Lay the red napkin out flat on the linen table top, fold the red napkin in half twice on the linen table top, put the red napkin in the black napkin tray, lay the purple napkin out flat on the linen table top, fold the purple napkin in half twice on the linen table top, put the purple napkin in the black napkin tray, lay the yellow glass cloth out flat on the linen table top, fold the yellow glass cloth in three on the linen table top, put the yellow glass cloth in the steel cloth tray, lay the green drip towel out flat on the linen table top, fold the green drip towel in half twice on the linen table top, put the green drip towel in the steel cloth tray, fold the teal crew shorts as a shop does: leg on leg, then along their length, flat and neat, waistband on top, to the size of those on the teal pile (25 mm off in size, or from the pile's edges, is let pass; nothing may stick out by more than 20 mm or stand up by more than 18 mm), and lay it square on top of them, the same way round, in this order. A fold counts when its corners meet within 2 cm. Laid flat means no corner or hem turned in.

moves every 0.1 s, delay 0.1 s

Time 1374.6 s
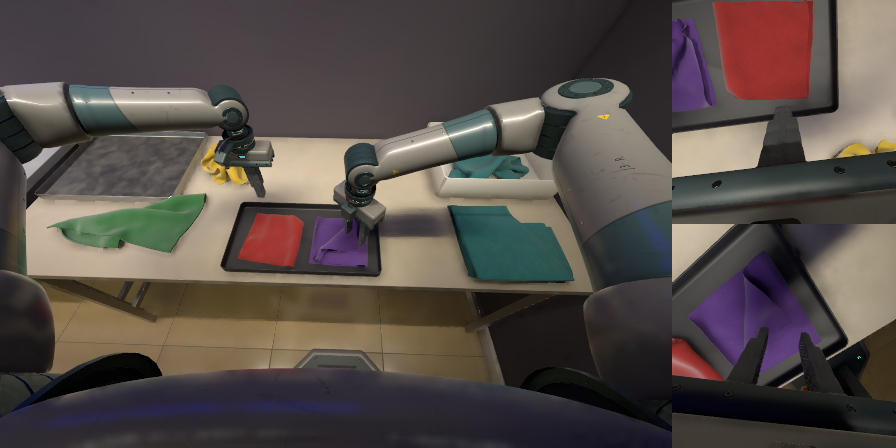C556 R513652344501600500569500428044e592556338 L442638372501600500400501503000e374550324

hold
hold
R500500500500497500500
R500501501500492500503
R499502502500486500500
R499504503500482500494e497498501
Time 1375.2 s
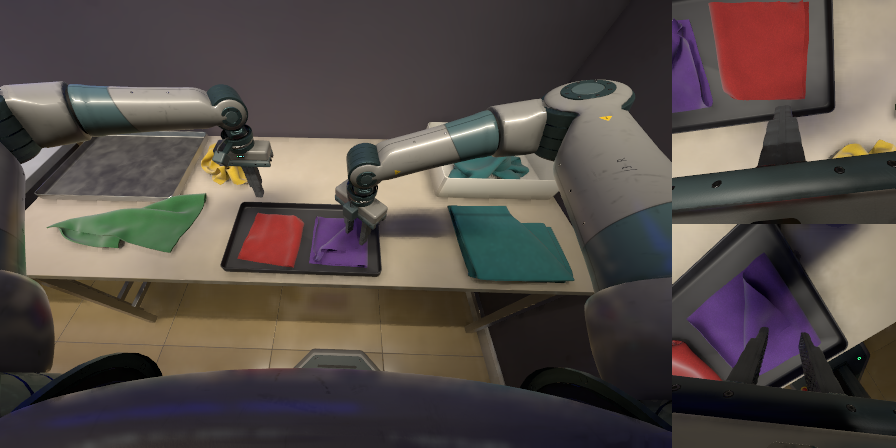C556 R513652344500600500571500429046e593556338 L442638372500600500400500503000e374550324

R499505503500479500500
R500507503500478500500
R500508503500477500500
R500508504500477500497
R500509504500477500507
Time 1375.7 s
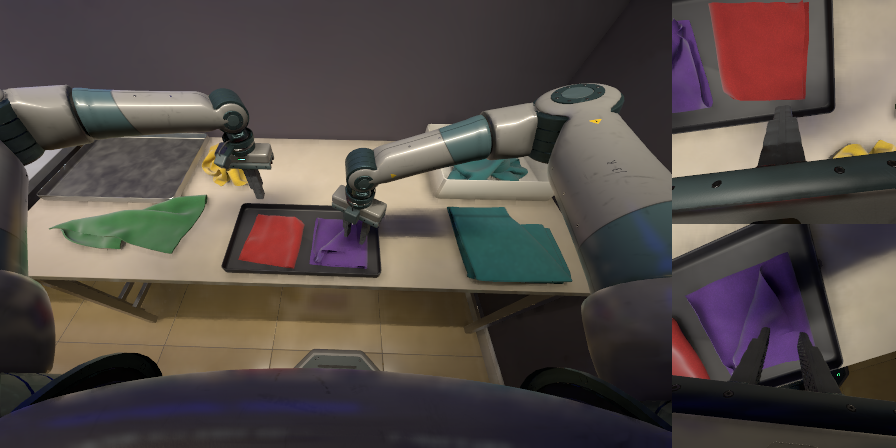C556 R513657346501600500588499452040e591558338 L442640372500600500400500503000e375551324

R501510503500477501500
R501511503501479501500
R500513503501480502500
R500514503501483502500
R500515503500485503500
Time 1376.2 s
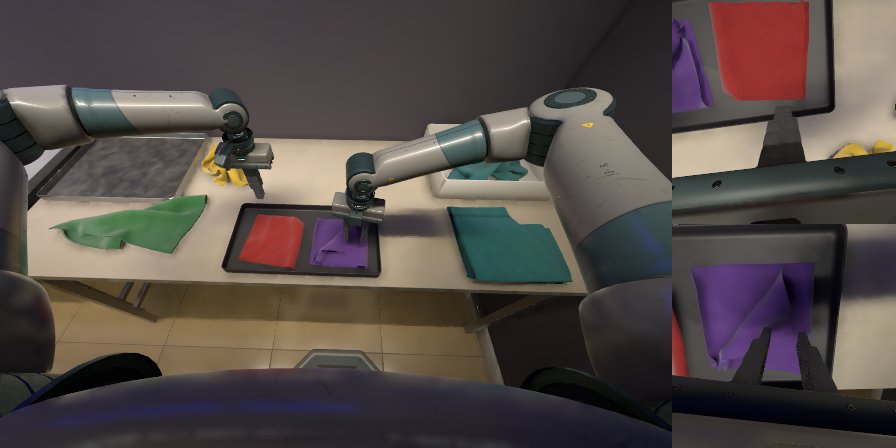C556 R513661348500600500598500482037e591560338 L442640372500600500400500503000e375551324

R500513502500490502500
R501511501
R500509499
R500508498
R500506498
